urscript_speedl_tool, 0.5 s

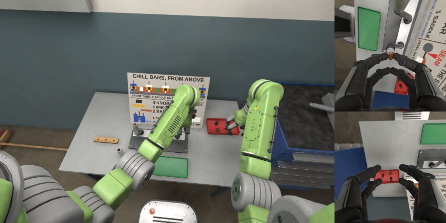R 316 625 332, 0 100 0, -100 0 8, 39, tips 18 -27 146, 18 28 146, -18 28 147, -18 -27 146. L 72 685 369, 0 100 -1, -9 1 100, 8, tips 19 13 146, 18 -12 145, -18 -5 143, -18 6 143. Base. Head 5 55. Camera 1666, 0 82 57, 100 0 0

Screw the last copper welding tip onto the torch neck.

speedl(in_tool([0.000, 0.000, 0.000, 0.00, 0.00, 0.00]), a=5) # right
rq_move(176) # right
set_thumb([0.000, 0.000, 0.000]) # right
set_index([0.000, 0.000, 0.000]) # right
set_middle([0.000, 0.000, 0.000]) # right
set_ring([0.000, 0.000, 0.000]) # right
speedl(in_tool([0.002, -0.014, 0.001, -0.01, 0.00, 0.75]), a=5) # left
rq_move(255) # left
set_thumb([0.000, 0.000, 0.000]) # left
set_index([0.002, 0.002, 0.000]) # left
set_middle([0.000, 0.000, 0.000]) # left
set_ring([0.000, 0.000, 0.000]) # left
set_base([0.000, 0.000, 0.000])
set_head([0.00, 0.00])
